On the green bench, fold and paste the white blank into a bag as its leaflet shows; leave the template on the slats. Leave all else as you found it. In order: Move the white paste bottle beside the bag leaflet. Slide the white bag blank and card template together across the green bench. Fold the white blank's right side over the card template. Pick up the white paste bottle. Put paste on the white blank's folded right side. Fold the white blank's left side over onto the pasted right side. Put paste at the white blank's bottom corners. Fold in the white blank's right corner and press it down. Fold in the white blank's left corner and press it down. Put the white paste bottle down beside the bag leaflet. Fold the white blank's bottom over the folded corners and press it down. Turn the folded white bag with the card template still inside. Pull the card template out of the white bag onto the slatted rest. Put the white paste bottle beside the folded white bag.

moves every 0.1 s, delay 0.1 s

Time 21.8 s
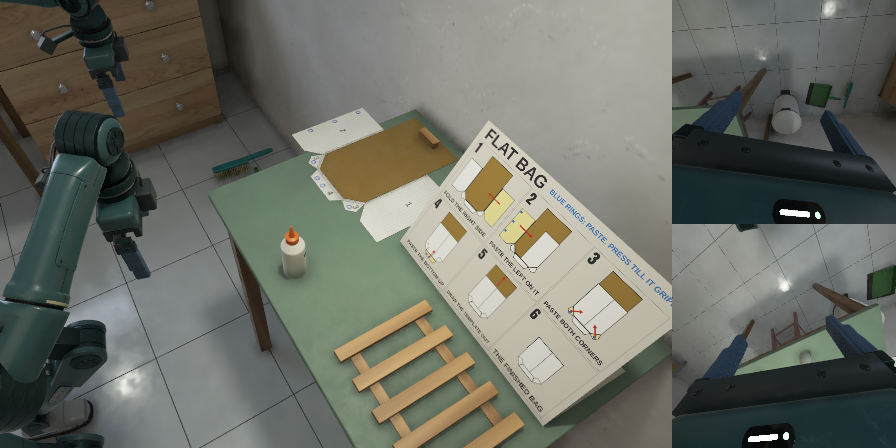C552 R427661362495600504478495598110e410633296 L389661462498600502472497596110e314610465

hold
R500498500 L500498500
R500493500e500493500 L500493500e500493500
R500486500e500485500 L500486500e500485500
R500479500e500479500 L500479500e500479500
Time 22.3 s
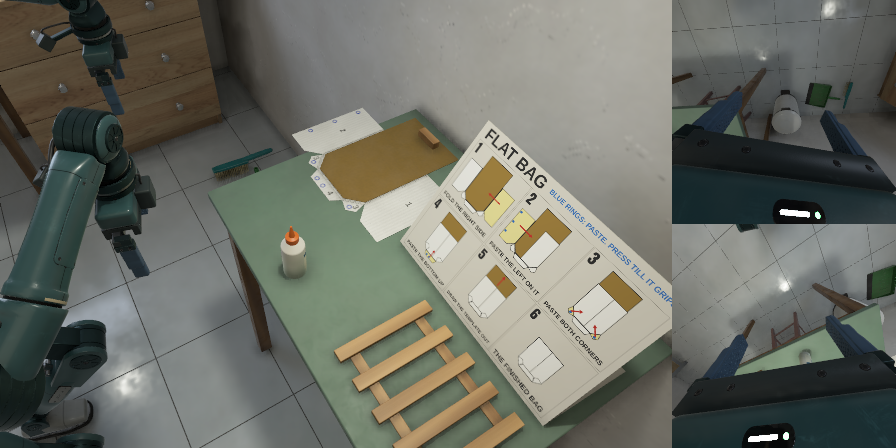C552 R427659362495600504478495598110e410632296 L389659462498600502472497596110e314609465

R500474500e499476501 L500474500e500477499
R500474500e499477501 L500474500e500478499
R500478500e500479501 L500478500e500479500
R500479500e500479500 L500479500e500479500
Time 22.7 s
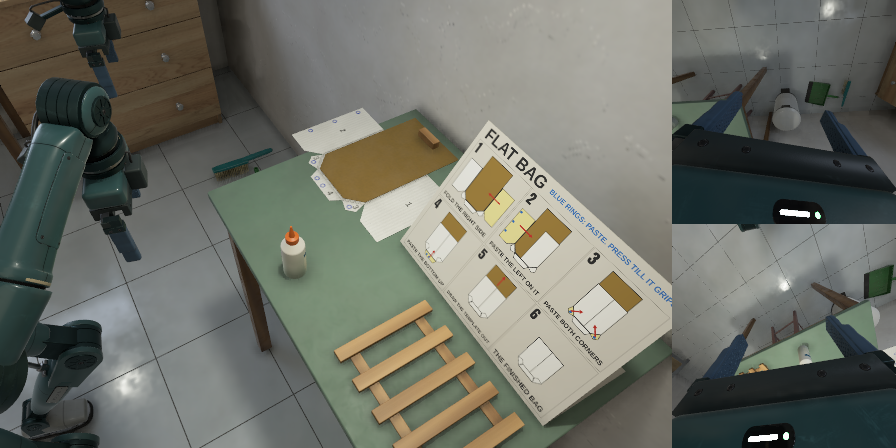C552 R427648362495600504478495598110e410622296 L389649462498600502472497596110e314599464

R500480500e500479500 L500480500e500479500
R500480500e500480500 L500480500e500480500
R500481500e500480500 L500481500e500480500
R500480500e500480500 L500480500e500480500
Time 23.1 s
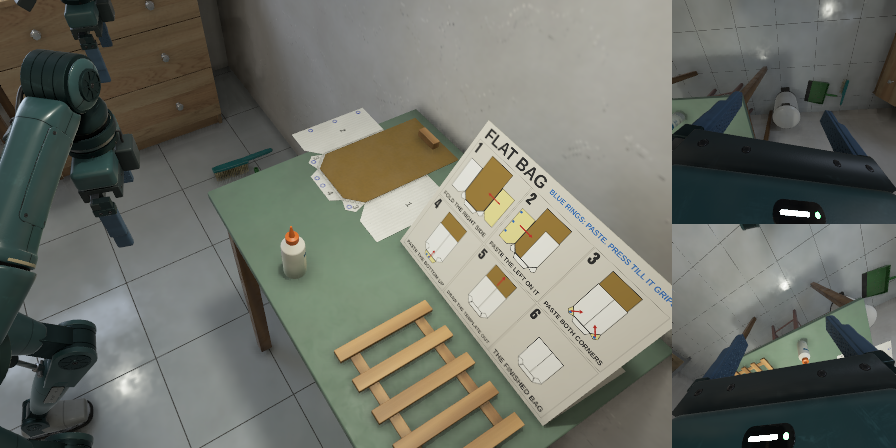C552 R427640362495600504478495598110e410613296 L389640462498600502472497596110e314591464

R500480500e500480500 L500480500e500480500
R500480500e500480500 L500480500e500480500
R500481500e500480500 L500481500e500480500
R500484500e501482499 L500484500e500481501
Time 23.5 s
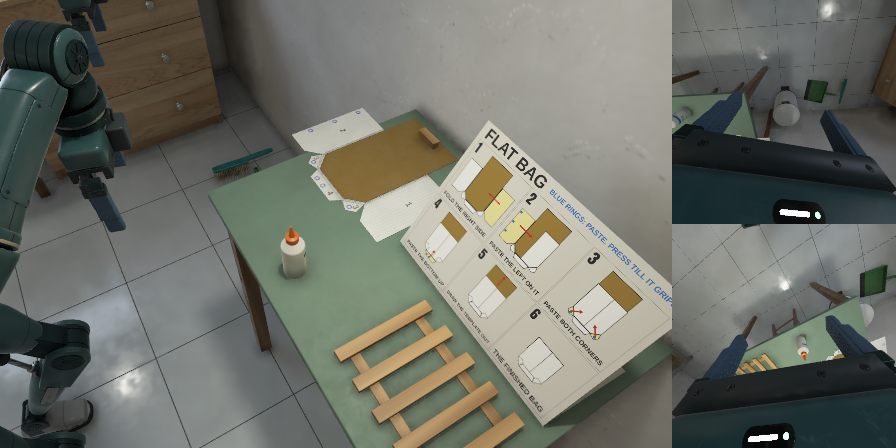C552 R427631362495600504478495598110e410605296 L389631462498600502472497596110e314582464

R500490500e501488498 L500490500e500486502
R500497500
hold
hold
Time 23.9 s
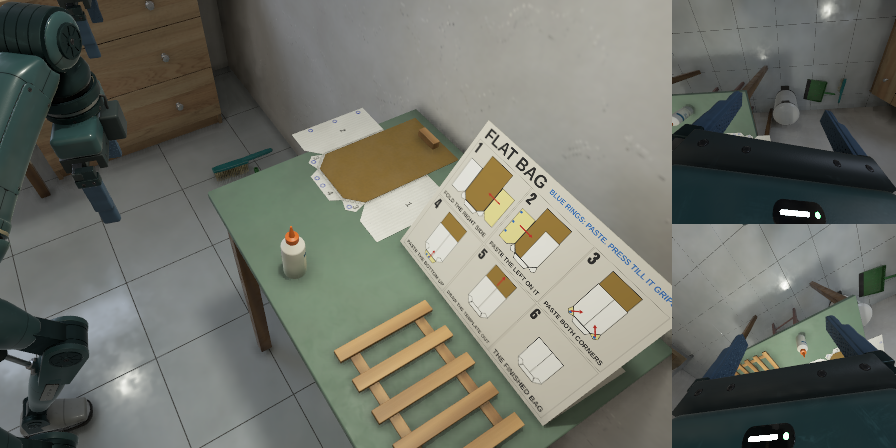C552 R427628362495600504478495598110e410600296 L389628462498600502472497596110e314576465

hold
hold
hold
R499500502501500500500
R498501505503499501500
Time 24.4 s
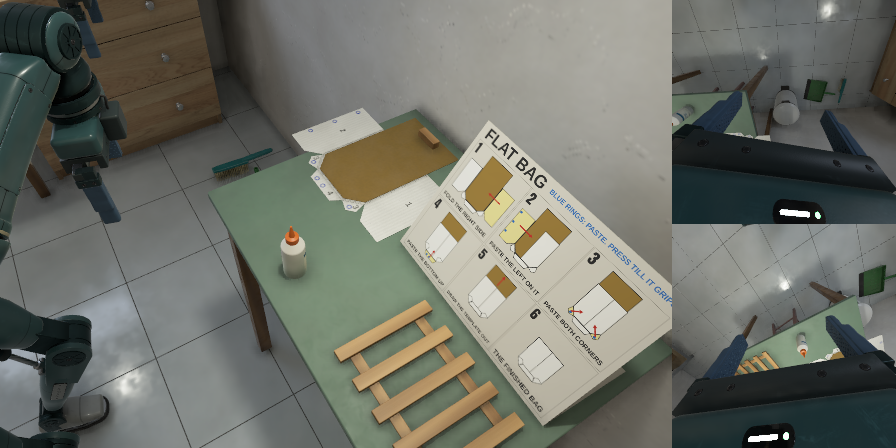C552 R427628362495600504478495598110e410600296 L389628462498600502472497596110e314576465

R496503508505499502500e501503499
R495504511507499504500e501503497
R493504515510499505500e501502495
R491503518512498505500e501503494
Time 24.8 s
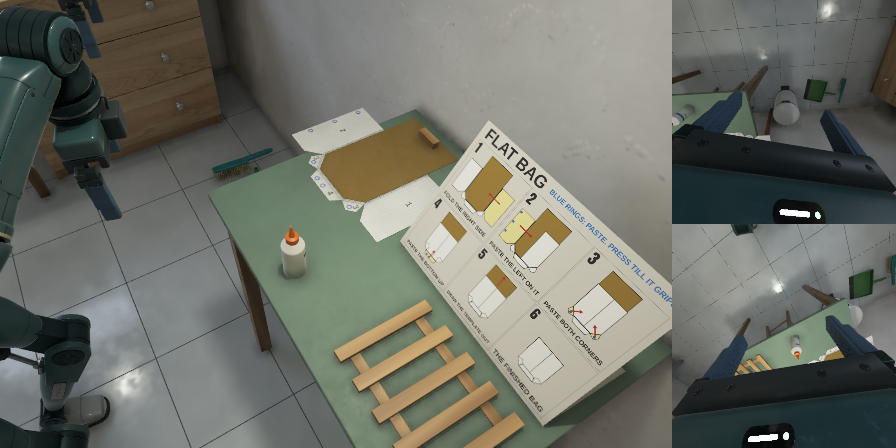C552 R426629365492599511477488597110e411601295 L389628462498600502472497596110e314576465

R488502521514498506500e501504493
R486501524516499508500e502506494 L500500500
R484499527518500510500e502508493
R483496528519500511500e502509492
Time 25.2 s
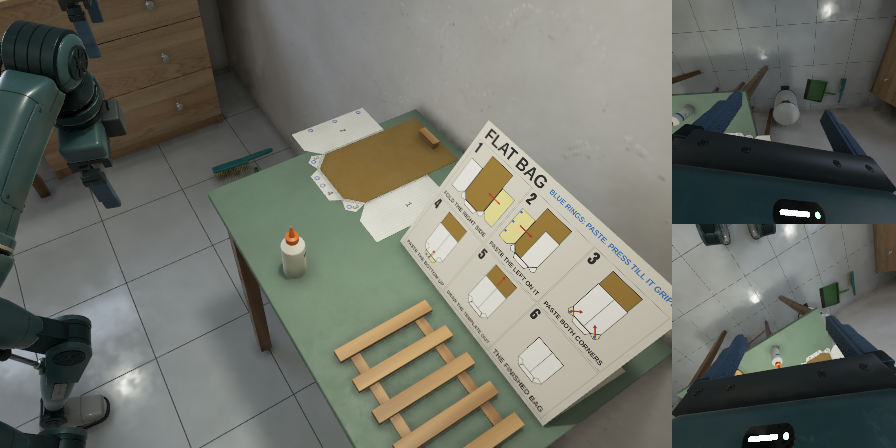C552 R421630375483594530477467592110e411602293 L389628462498600502472497596110e314577465

R482492529521501512500e502509491
R481487529523502513500e502509490
R482482528523504515500e502512490
R484477527524505517500e501510488
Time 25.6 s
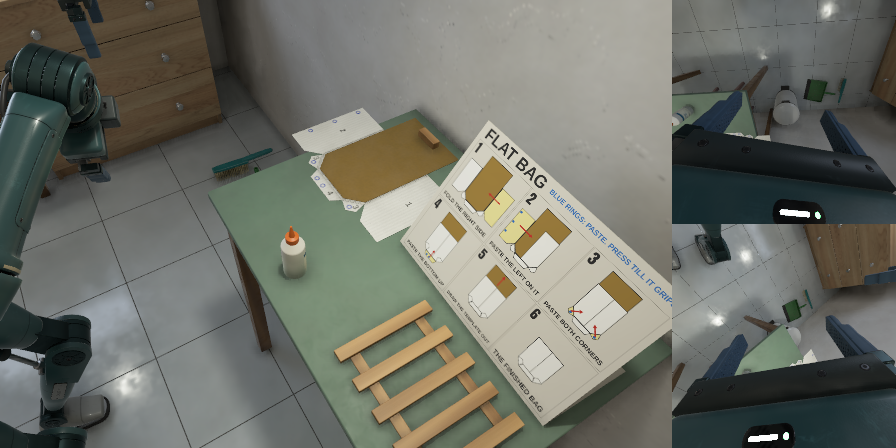C552 R412627388469576557487438577110e412606289 L389628462498600502472497596110e314576465

R487473525525507518500e501511487
R492469522525509519500e501513488
R498465518524511521500e501513489
R505464514524513523500e500512487
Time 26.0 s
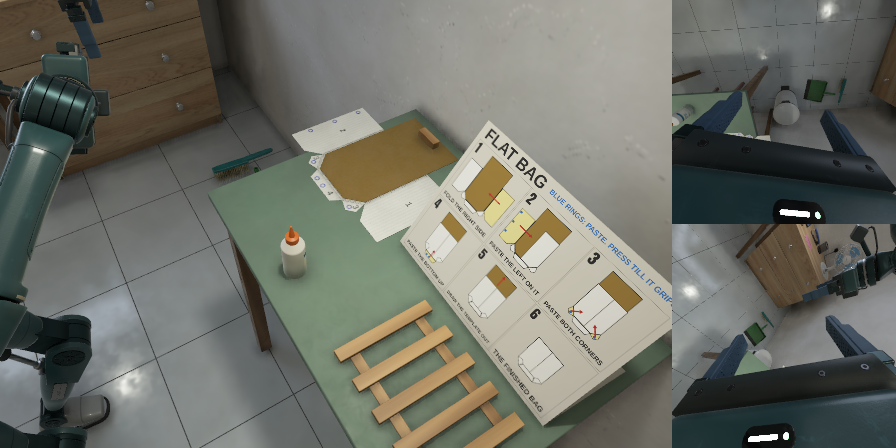C552 R406616400460542582513414550110e412611285 L389628462498600502472497596110e314577465

R513464509523515524500e499511485
R521467505522516525500e499514486
R528469500520518525500e499514488
R535476494518520526500e499512487
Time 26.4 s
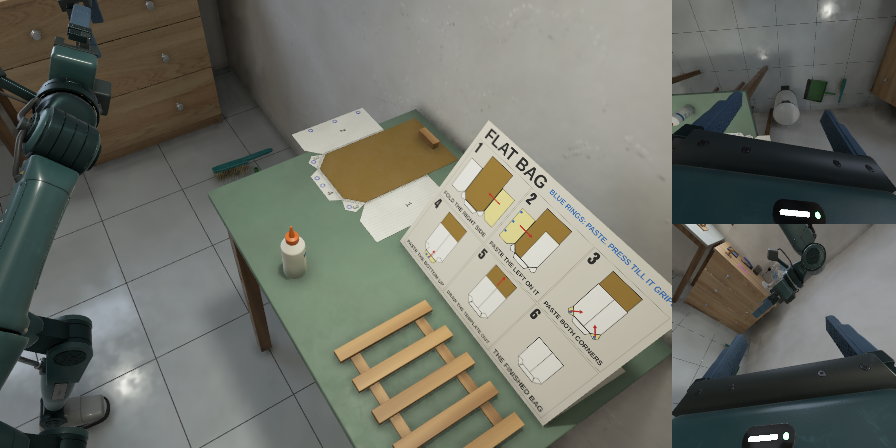C552 R412598405476494597555417509110e412617278 L389628462498600502472497596110e314576465

R541485489516521527500e498512487
R546493485514522527500
R549501480511523527500
R549511476509524527500e497510488
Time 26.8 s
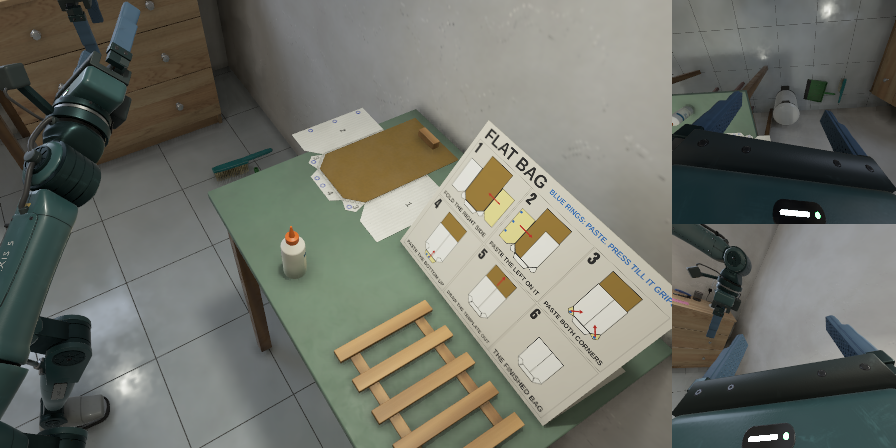C552 R431591400514470594579446471110e411622272 L389628462498600502472497596110e314576465

R547520473507524526500e496512487
R545530470504524526500e496511488
R540535467502524525500e496509489
R534543465500523524500e496509490
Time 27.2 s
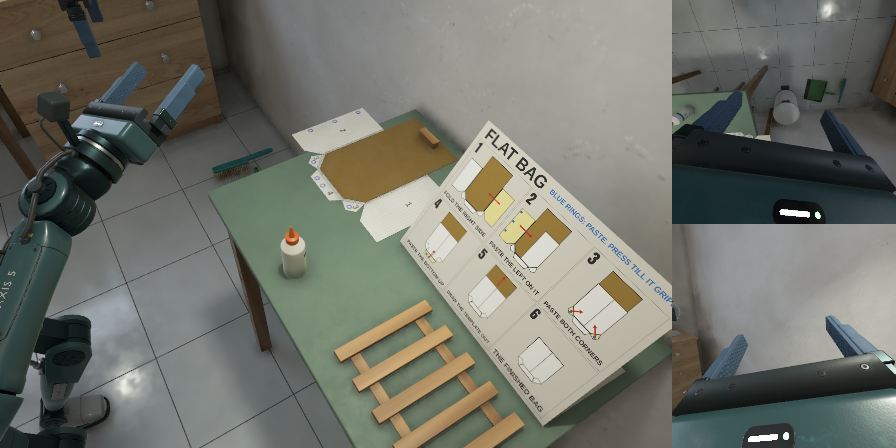C552 R449599390551474582579477443110e409625268 L389628462498600502472497596110e314576465

R528544464498522523500e496507490
R521547463496521522500e496506490
R515546463495519520500e496505492
R509546464494518519500e496506491
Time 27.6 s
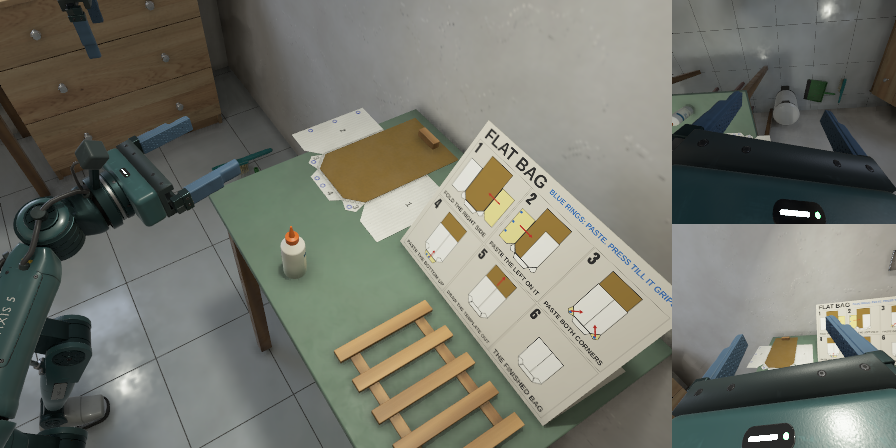C552 R462618374580498560560500420110e408629263 L389628462498600502472497596110e314577465

R504543465494516518500
R501539467494515516500
R498535470493513514500
R495531473493511512500
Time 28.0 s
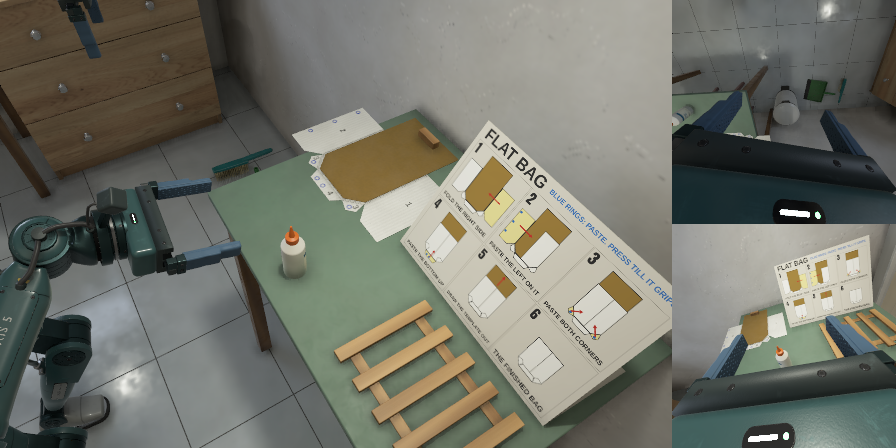C552 R464637359589525538538506408110e406631259 L389628462498600502472497596110e314577465

R494526477494510510500
R494521481495508509500
R495516485496506507500e498505498
R496512488497504505500
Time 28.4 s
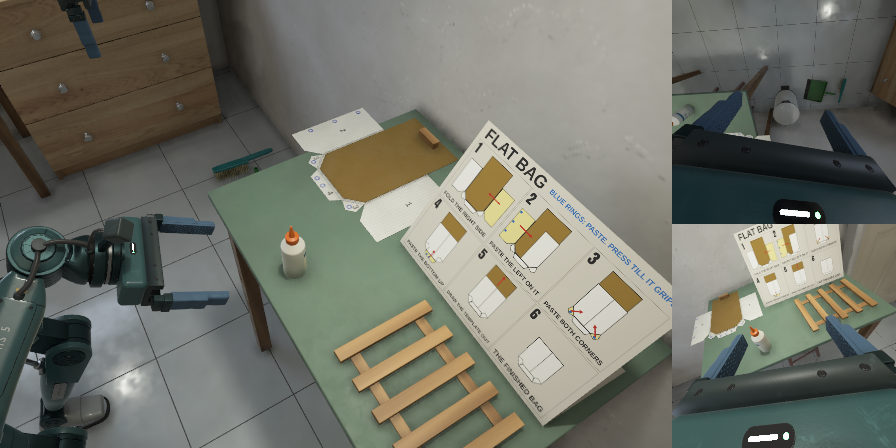C552 R462649349588542523524503403110e405632257 L389628462498600502472497596110e314577465

R497508493498503503500
R499503497
hold
hold
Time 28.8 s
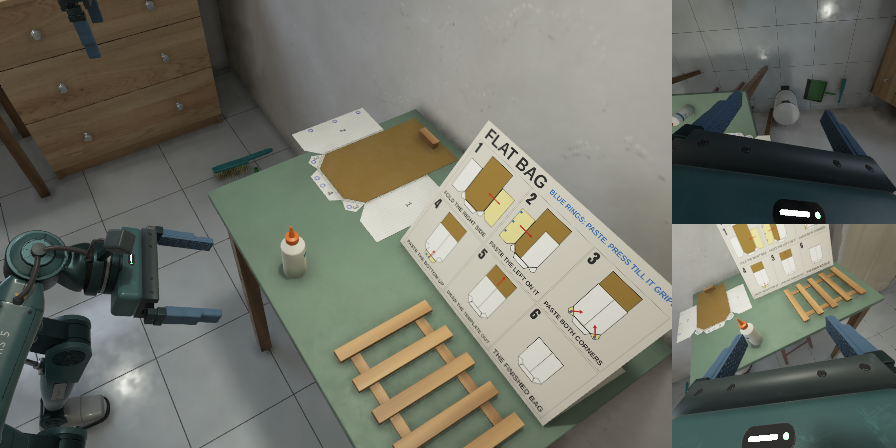C552 R461652345587546517519501402110e404633257 L389628462498600502472497596110e314576465

hold
L499500501
L496500505
L493501509500501499500
L490502513500502498500
L487503516500502498500e483508505
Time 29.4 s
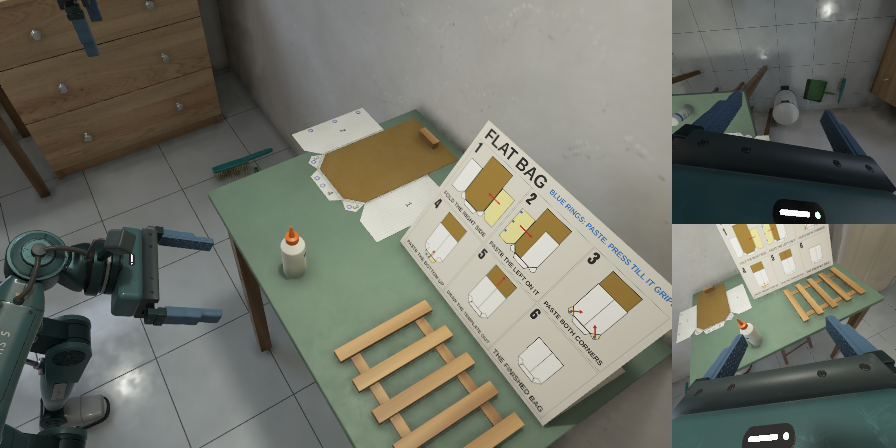C552 R461652345587546517519501402110e404633257 L388628464499600502472498596110e312578466

L484505519499502498500e480510506
L482507520499504497500e478515508
L481511520499505497500e476520509
L481515518498506497500e476524509
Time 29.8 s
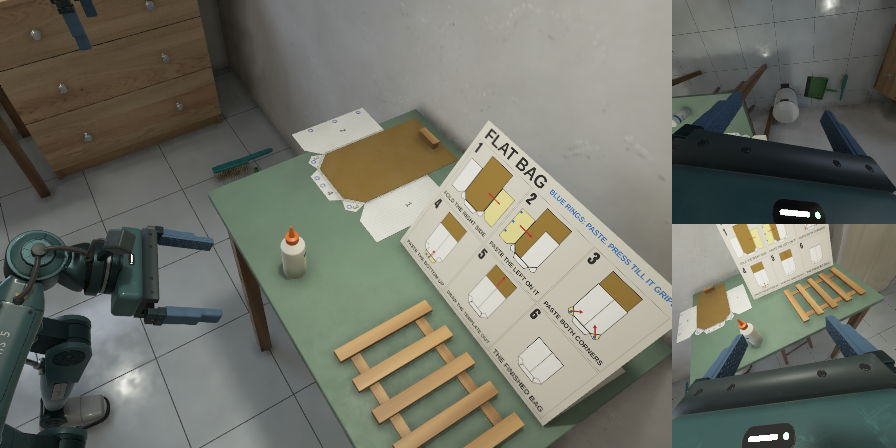C552 R461652345587546517519501402110e404633257 L381630472503600501476500597110e304583469

L482519516497508497500e477530510
L483523512497510496500e479536510
L487528507497512495500e481538508
L493531500497515495500
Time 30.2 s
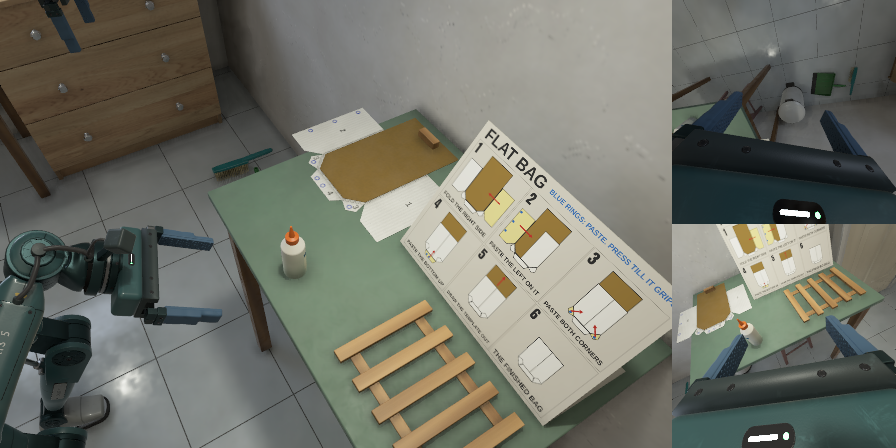C552 R461652345587546517519501402110e404633257 L374638479508600496488505599110e294596473

L500532492496518494500
L507533484496521493500
L516532477497524492500e509549503
L524529468498526491500e518543501
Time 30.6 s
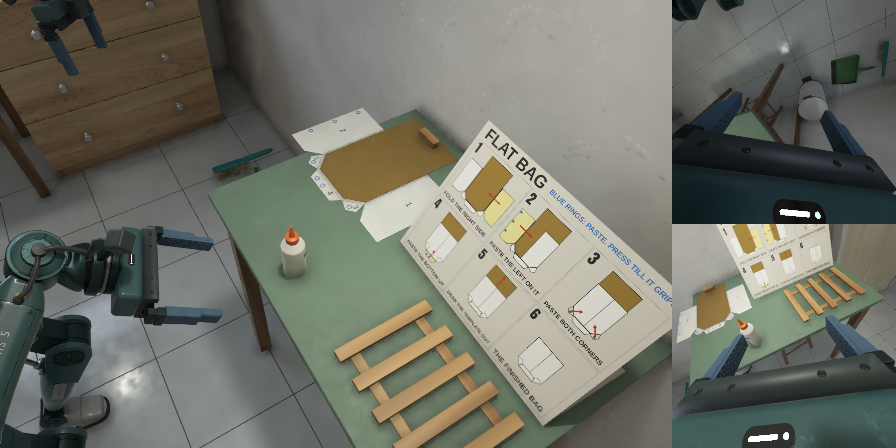C552 R461652345587546517519501402110e404633257 L374654475517598486519511598110e292622476

L532523459499529489500e527546498
L538518451500532488500e537546495
L542512445502533486500e544538492
L545506440503535485500e550533489
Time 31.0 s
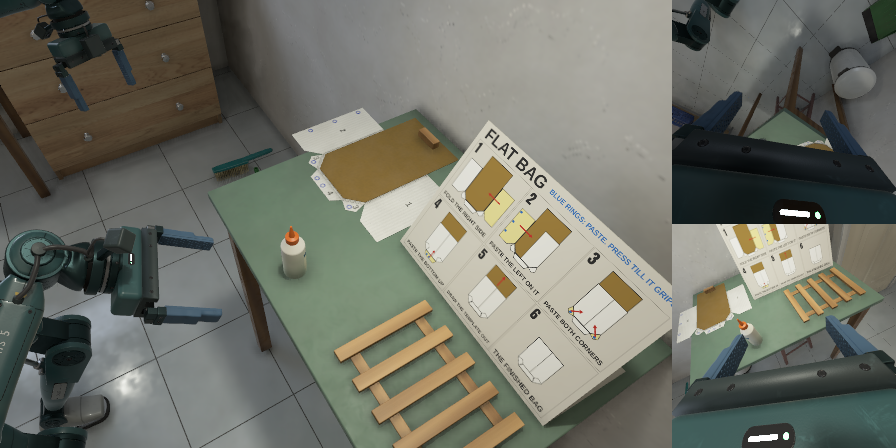C552 R461652345587546517519501402110e404633257 L387662459523595477556506583110e302636475

L547502437504536484500e554526486
L547499435507537483500e557518482
L547497434513539482500e559510479
L546496438520540480500e558501477
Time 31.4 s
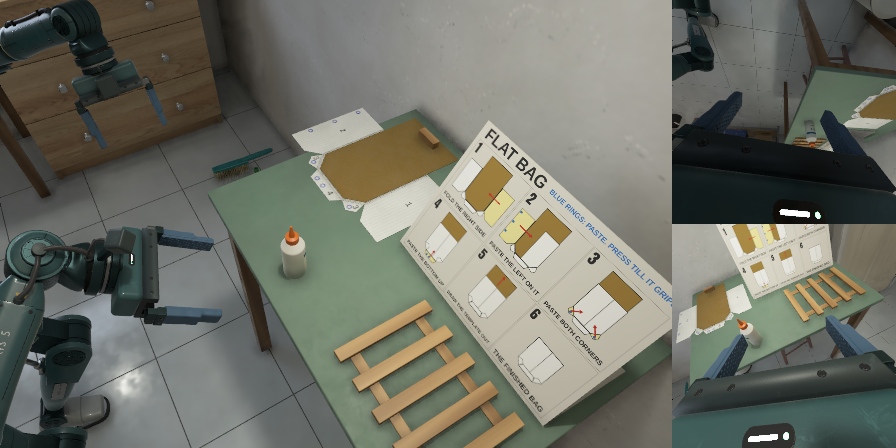C552 R461652345587546517519501402110e404633257 L407663431530591470589485542110e325648469

L543496449527539478500e551493478
L540495464532536477500e540488482
L535494478534532477500e530486486
L531492489535527479500e521485491
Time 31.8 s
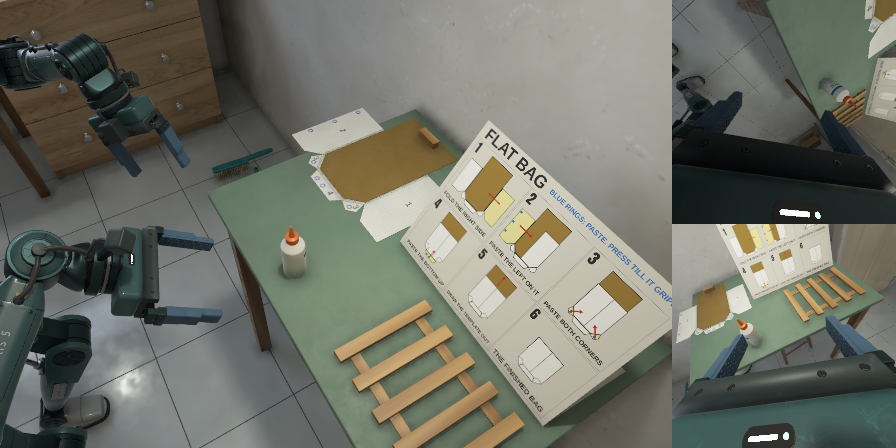C552 R461652345587546517519501402110e404633257 L424661407543589483586454476110e347646460

L527490497534522481500
L523488501531519483500
L518487503529516485500
L515486502527514487500
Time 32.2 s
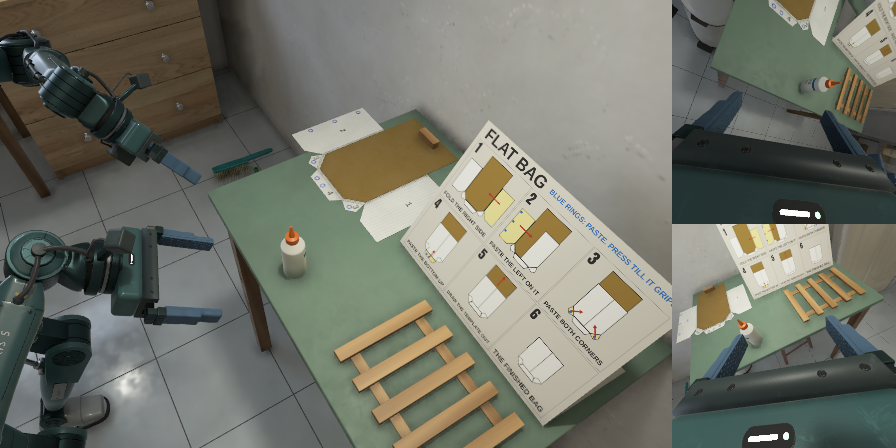C552 R461652345587546517519501402110e404633257 L434658402565576505555459427110e355640456

L513486501524512489500
L510487500521510490500
L508489500517508492500
L506491500514507494500
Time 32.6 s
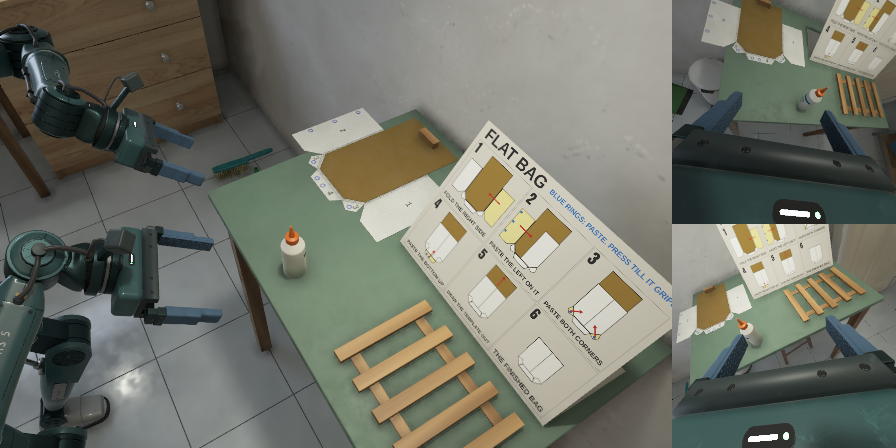C552 R461652345587546517519501402110e404633257 L439653402579559517534481408110e357636456

L504492500511505495500
L503495499508503496500
L502498499504502498500
L501499500
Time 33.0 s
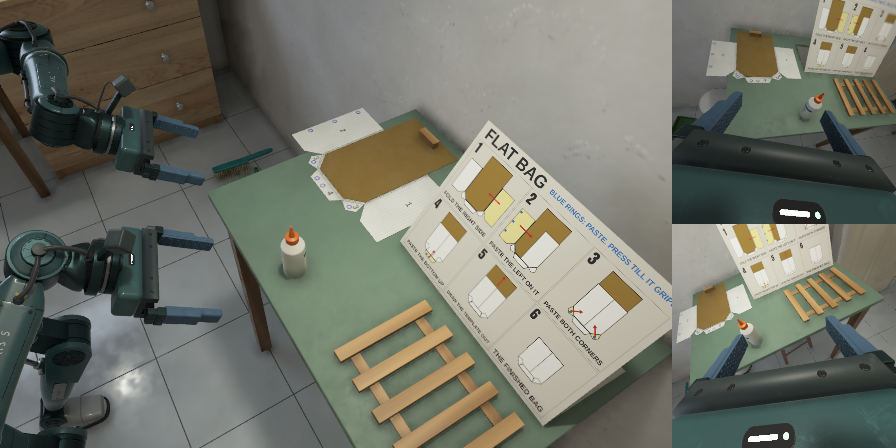C552 R461652345587546517519501402110e404633257 L441650402585550520525496403110e358634455

hold
hold
R500505499500500500460 L499505500500500500460
R500510499500500500460 L499511500500500500460
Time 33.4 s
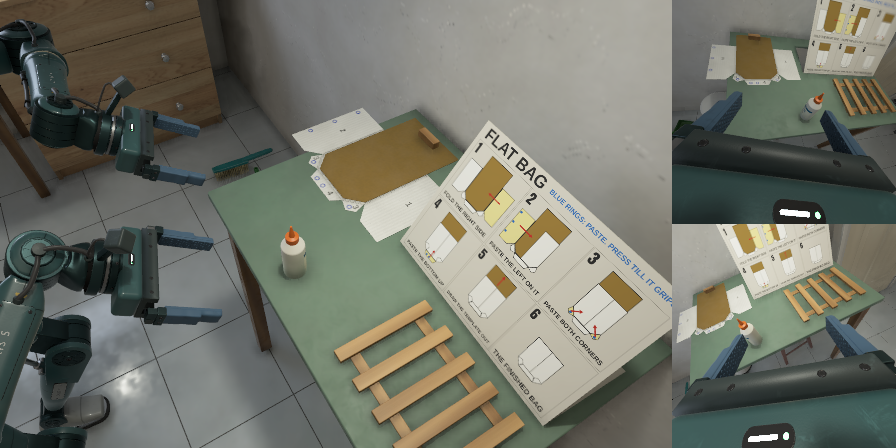C552 R461652345587546517519501402110e404633257 L441650402585549520524496403110e358634456

R500513500500500500460 L500514500500500500460
R500514501500500500460 L501514500500500500460
R500514501500500500460 L500513500500500500460
R500513500500500500460 L500513500500500500460
